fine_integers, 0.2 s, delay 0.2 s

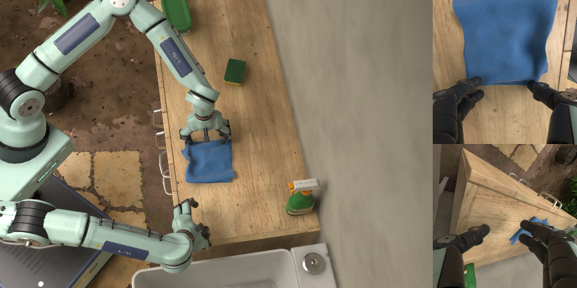R 646 296 882, -20 59 -78, -87 27 42, 60, tips 0 -42 176, 15 40 178, -15 40 178. L 489 549 844, 2 2 -100, -71 -71 -3, 90, tips 0 57 176, 15 -55 179, -15 -55 179. Camera 1002 -119 2509, -25 36 -90, 81 59 1
64579,29645,88198,-15362,23704,9536,5968,0,-4190,17639,1517,4014,17815,-1517,4043,17794,48946,54934,84389,-28741,11917,-170,8963,0,5672,17640,1517,-5548,17852,-1517,-5535,17858

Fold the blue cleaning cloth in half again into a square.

64590,29668,88191,-15362,23707,9536,6027,0,-4238,17643,1517,4034,17814,-1517,4064,17793,49248,55302,84179,-28789,11937,-153,10018,0,6163,17609,1517,-6071,17768,-1517,-5870,17819
